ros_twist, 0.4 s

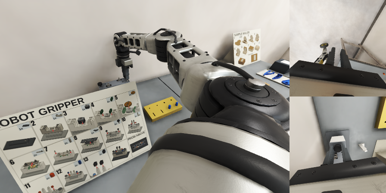R 532 -502 134, 0 0 -100, -94 35 0, 23. L 379 500 232, -1 0 -100, 92 -40 -1, 18. Base. Head -55 41. Camera 88 -69 504, 43 -61 -66, -82 -57 0

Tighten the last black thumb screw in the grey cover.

right_twist: {linear: {x: -0.001, y: 0.002, z: 0.000}, angular: {x: 0.00, y: -0.02, z: -1.03}}
right_gripper: {position: 0.000}
left_twist: {linear: {x: 0.000, y: 0.000, z: 0.000}, angular: {x: 0.00, y: 0.00, z: 0.00}}
left_gripper: {position: 0.018}
cmd_vel: {linear: {x: 0.000, y: 0.000}, angular: {z: 0.000}}
head: {pan: 0.00, tilt: 0.00}
